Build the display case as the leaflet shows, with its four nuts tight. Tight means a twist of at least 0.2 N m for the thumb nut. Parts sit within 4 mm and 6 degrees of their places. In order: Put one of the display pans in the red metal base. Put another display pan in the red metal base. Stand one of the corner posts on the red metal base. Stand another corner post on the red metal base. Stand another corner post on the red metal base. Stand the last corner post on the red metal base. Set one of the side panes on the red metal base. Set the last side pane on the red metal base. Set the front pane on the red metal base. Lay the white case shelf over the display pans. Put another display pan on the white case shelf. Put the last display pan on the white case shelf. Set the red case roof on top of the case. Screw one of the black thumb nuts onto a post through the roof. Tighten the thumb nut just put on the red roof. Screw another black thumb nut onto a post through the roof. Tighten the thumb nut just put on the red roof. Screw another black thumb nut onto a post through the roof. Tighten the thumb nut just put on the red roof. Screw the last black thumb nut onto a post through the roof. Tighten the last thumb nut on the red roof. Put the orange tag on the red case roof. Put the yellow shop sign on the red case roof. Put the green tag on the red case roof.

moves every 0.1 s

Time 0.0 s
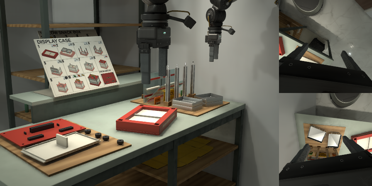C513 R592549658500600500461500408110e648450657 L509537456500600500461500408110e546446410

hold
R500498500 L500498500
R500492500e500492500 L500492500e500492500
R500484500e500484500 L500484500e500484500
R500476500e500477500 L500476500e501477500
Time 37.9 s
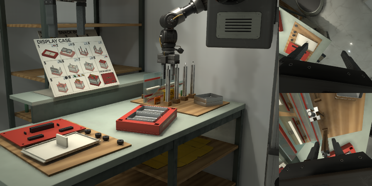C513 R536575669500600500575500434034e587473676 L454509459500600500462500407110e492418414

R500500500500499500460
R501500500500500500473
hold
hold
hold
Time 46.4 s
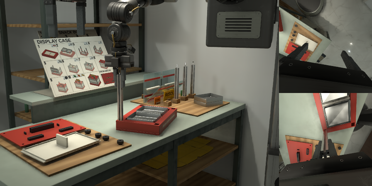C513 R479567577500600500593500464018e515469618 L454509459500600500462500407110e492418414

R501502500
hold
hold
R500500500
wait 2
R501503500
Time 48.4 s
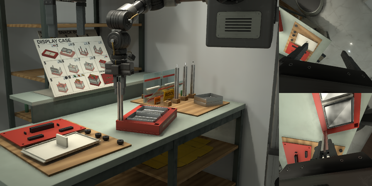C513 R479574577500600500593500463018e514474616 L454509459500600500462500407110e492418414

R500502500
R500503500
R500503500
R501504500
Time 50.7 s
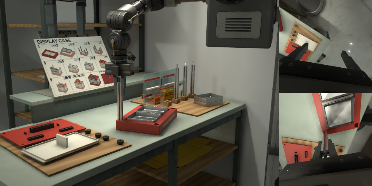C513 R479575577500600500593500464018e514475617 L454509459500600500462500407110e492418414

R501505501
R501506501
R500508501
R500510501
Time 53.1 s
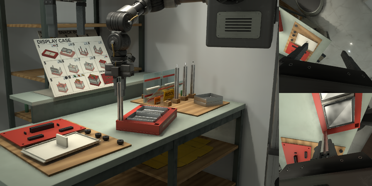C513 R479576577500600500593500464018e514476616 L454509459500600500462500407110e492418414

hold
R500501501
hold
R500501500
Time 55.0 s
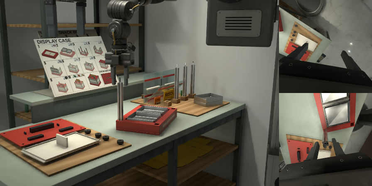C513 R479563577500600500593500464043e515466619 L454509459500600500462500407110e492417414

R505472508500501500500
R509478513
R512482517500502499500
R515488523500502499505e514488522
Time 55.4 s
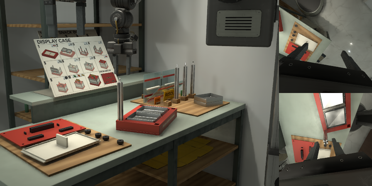C513 R482553582500600500593500463043e518460624 L454509459500600500462500407110e492417414

R518492529500503500500e518490527
R522495536500503500500e522493534
R525496540500504500500e526495537
R527498543500504499505
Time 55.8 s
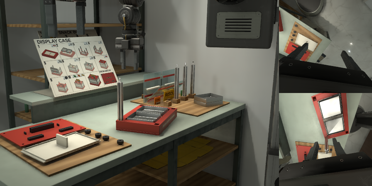C513 R490550595500600500591500459048e527456637 L454509459500600500462500407110e492418414

R528499543500504499497
R527499542500504500500
R528501540500504500500
R529501541500504500500
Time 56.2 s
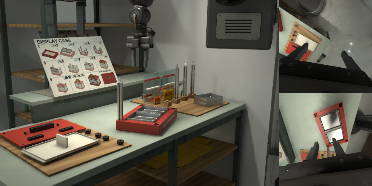C513 R501550611500600500589500454045e540457651 L454509459500600500462500407110e492418414

R529500541500503499500e537498530
R528499541500504500500e538497527
R527498542500504500500e539498525
R528500543500504500500e542501524
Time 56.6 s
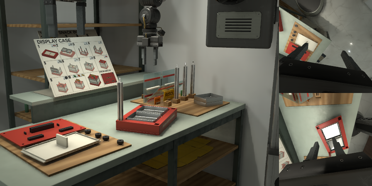C513 R512550628500600500586500449045e555456663 L454509459500600500462500407110e492418414

R528500543500504499500
R528500542500504499500
R528500542501504500500
R528501541501504500500
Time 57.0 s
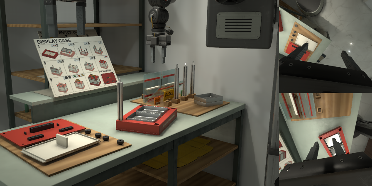C513 R523550644500600500583500445045e573458671 L454509459500600500462500407110e492418414

R526501540500504500500
R526500540500504500500
R527500541500504500500e539503508
R528500541501504500500
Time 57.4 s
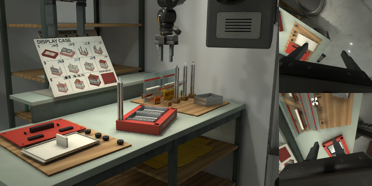C513 R534550660500600499580500440045e588460675 L454509459500600500462500407110e492418414

R527499540501503500500
R526500537500503500500
R523500534500503500500
R519502528501503499500
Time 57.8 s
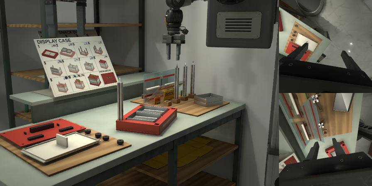C513 R544550675500600499577500437045e601462676 L454509459500600500462500407110e492418414

R514504523501502499500
R511508518501502500500
R508513514
R506518509500501500500
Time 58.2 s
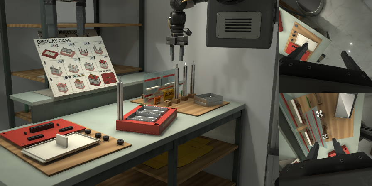C513 R549553683500600500576500435045e605465676 L454509459500600500462500407110e492418414

R503522505
R501525502
R499525501
R499524500
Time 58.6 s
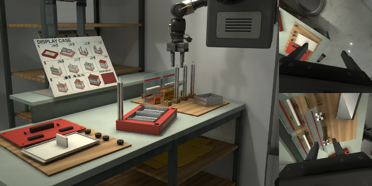C513 R549563684500600500575499434045e604468677 L454509459500600500462500407110e492418414

R500524499
R500522498
R500520497
R500516498
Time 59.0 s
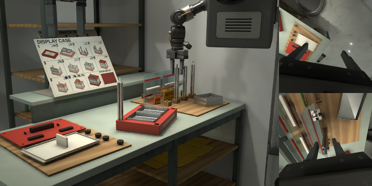C513 R549572684500600500576500434045e601471677 L454509459500600500462500407110e492418414

R500512499
R500506500
hold
hold
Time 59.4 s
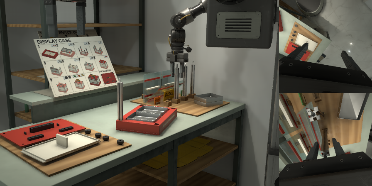C513 R549575684500600500575500434045e600473677 L454509459500600500462500407110e492418414

hold
R500500500500500500460
R499500500500500500460
R499500500500500500460
R500499500500500500460
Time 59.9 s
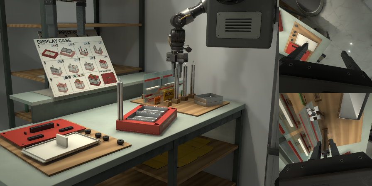C513 R549575684500600500575500434020e600473677 L454509459500600500462500407110e492418414

hold
hold
R500500500
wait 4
R500494500
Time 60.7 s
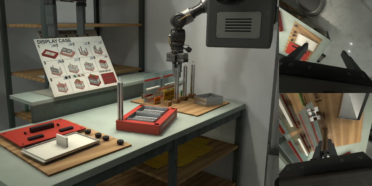C513 R549575684500600500575500434018e600473677 L454509459500600500462500407110e492418414

R500489500
R500485499
R501484499
R502484499
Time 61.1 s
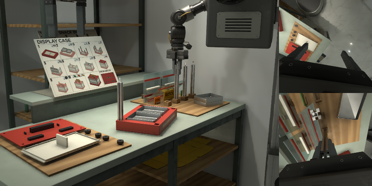C513 R549570684500600500576500434018e602471677 L454509459500600500462500407110e492418414

R503484498
R504483497
R505481496
R507479495
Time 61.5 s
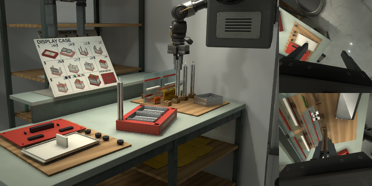C513 R551563683500600500575500434018e606469677 L454509459500600500462500407110e492418414

R508478493
R506479491
R504483488
R500488484500499500500
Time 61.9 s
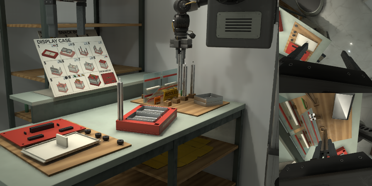C513 R553556679500600500575500434018e610468676 L454509459500600500462500407110e492418414

R497493480500498500500
R493497474500498500500
R490499468500497500500
R488500461499497500500
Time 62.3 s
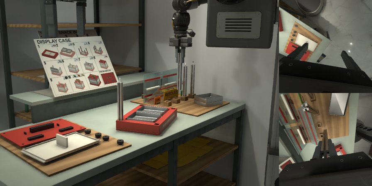C513 R551554670500600501577501437018e608467676 L454509459500600500462500407110e492418414

R487501457499496500500
R487501454500496500500
R486500453500496500500e466493498
R485498452499496500500e460491495
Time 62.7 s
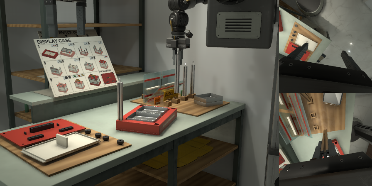C513 R546554652500600501581501441018e597466676 L454509459500600500462500407110e492418414

R484498452499496499500
R484498452499496500500
R485500454500496500500
R486501453500496500500
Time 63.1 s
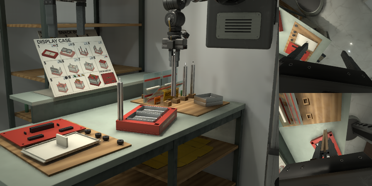C513 R539554633500600500584500445018e579463673 L454509459500600500462500407110e492418414

R487501454500496500500
R492501470499497500500
R496500487
hold
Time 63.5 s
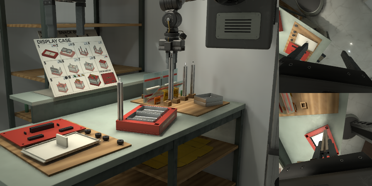C513 R535554621500600500586500448018e565463669 L454509459500600500462500407110e492418414

hold
hold
hold
hold
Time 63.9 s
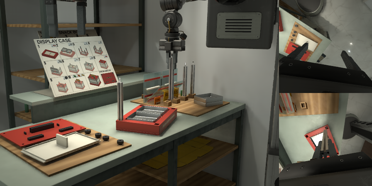C513 R536554621500600500586500448018e565463669 L454509459500600500462500407110e492418414

R499499498
hold
hold
hold
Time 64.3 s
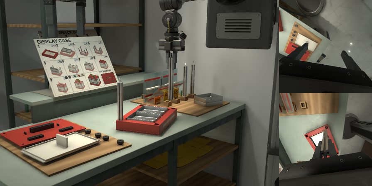C513 R535554621500600500586500448018e565463668 L454509459500600500462500407110e492418414

R493499482500498500500e475486486
R486499464500497500500e454482473
R482498452501496500500
R483499450500496500500
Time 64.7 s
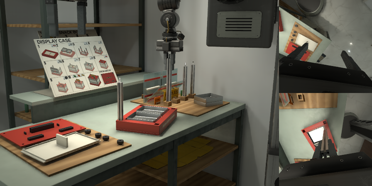C513 R531554610500600500587500451018e551458660 L454509459500600500462500407110e492418414

R484499451500496500500
R486501454499496500500
R487501456500496500500e460499459
R486500456500496500500e464498458
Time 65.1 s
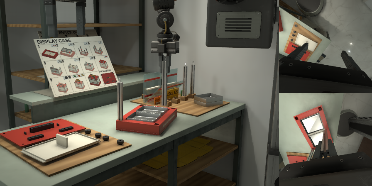C513 R525554591500600500590500456018e533459645 L454509459500600500462500407110e492418414

R485499456500496500500e468498458
R486499456499496500500e473499460
R488500459499496500500
R491500465500497500500
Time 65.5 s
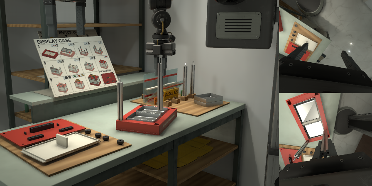C513 R520554574501600500592500461018e521458628 L454509459500600500462500407110e492418414

R492501473500498501500
R493504478500498501500
R495509484
R496513488500499500500
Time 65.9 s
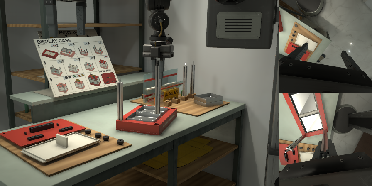C513 R517556565500600500593500464018e516460619 L454509459500600500462500407110e492418414

R497515493
R498514497
R500511499
R501508500
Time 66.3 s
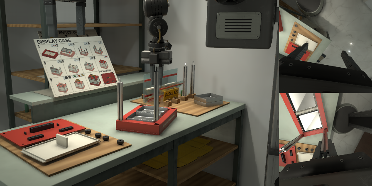C513 R516562563500600500593500464018e514465616 L454509459500600500462500407110e492418414

R501505500
R500504500
R500503500
R501503500
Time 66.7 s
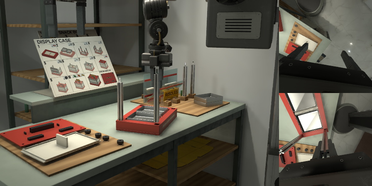C513 R516564563500600500593500464018e514467616 L454509459500600500462500407110e492418414

R501503500
R501503500
hold
hold
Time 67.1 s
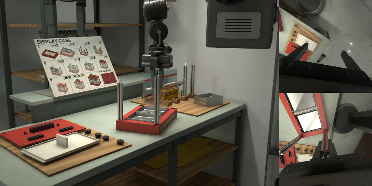C513 R516565562500600500593500464018e514468616 L454509459500600500462500407110e492418414

hold
hold
hold
R501500501
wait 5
R501500499
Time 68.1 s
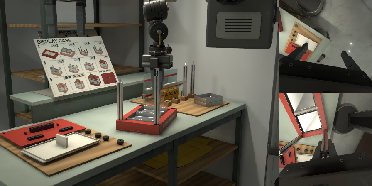C513 R516565563500600500593500464018e514468616 L454509459500600500462500407110e492418414

R501501499
hold
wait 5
R500500500
R499500500
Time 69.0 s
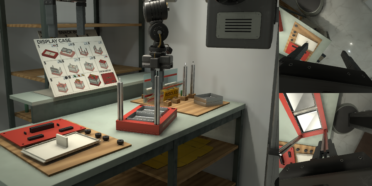C513 R516566562500600500593500464018e514469616 L454509459500600500462500407110e492418414

R499501500
R500502501
R501502501
R500502501
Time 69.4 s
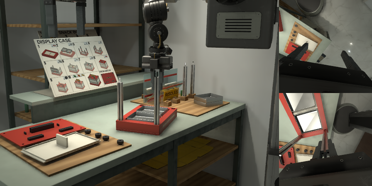C513 R516566563500600500593500464018e514469616 L454509459500600500462500407110e492418414

R500502500
R500502500
hold
R500501500
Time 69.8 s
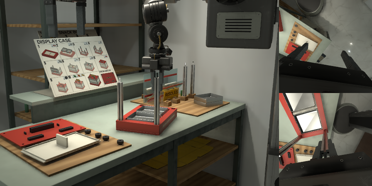C513 R516567563500600500593500464018e514470616 L454509459500600500462500407110e492418414

hold
hold
hold
R501502500
R501506501
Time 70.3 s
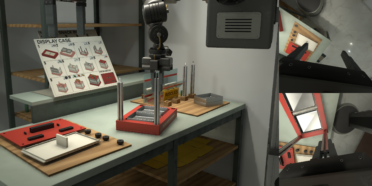C513 R516568563500600500593500464018e514470616 L454509459500600500462500407110e492418414

R501509500
R500509500
R500508499
R500508500
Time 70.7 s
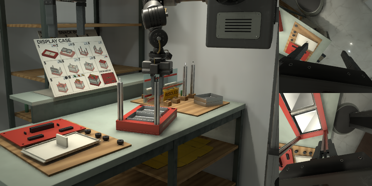C513 R516572563500600500593500464018e514474616 L454509459500600500462500407110e492418414

R500508501
R500507501
R500506501
R500504501
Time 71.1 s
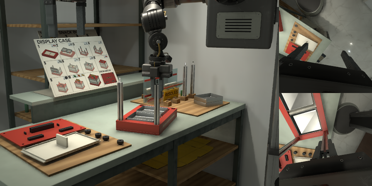C513 R516574563500600500593500464018e514476616 L454509459500600500462500407110e492418414

R500503501e500500500
R500502500e499499499
R500504500e499501498
R500505500
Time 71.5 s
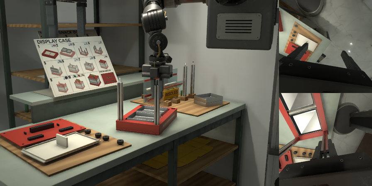C513 R516575563500600500593500464018e514476616 L454509459500600500462500407110e492419414

R500505500
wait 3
R500503500
R500502500
hold
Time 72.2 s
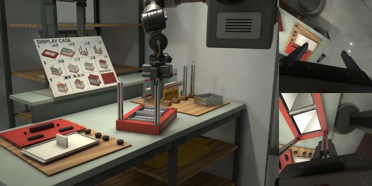C513 R516575563500600500593500464018e514476616 L454509459500600500462500407110e492418414

R500502500500500500522
hold
hold
hold
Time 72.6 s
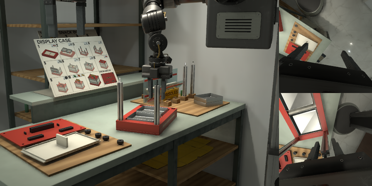C513 R516575563500600500593500464040e514477615 L454509459500600500462500407110e492418414

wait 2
R500494500
R500487499
R500479500500500500505
R501473501500500500503
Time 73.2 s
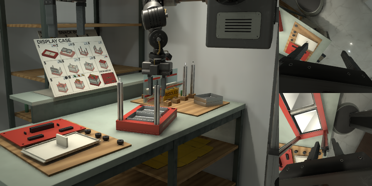C513 R516571562500600500593500464042e514473616 L454509459500600500462500407110e492418414

R502468503
R503467504
R503471507
R504476512500501500500e508476513
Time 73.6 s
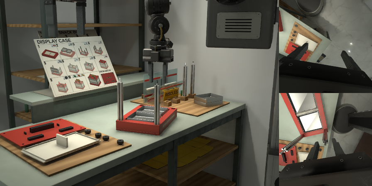C513 R517558564500600500593500464043e515463618 L454509459500600500462500407110e492418414

R505482517e510481518
R507487522500502499505e513486522
R510493528500502499500e516493528
R512497534500503500500e520496534
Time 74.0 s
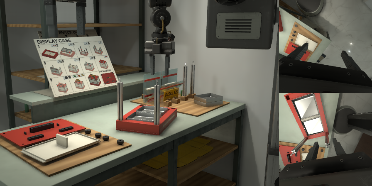C513 R520553572500600500593500462048e520457627 L454509459500600500462500407110e492418414

R514498541500503500497e525498540
R515499545500503500500e530499544
R516500548500503500500e535500545
R517501550500504500500
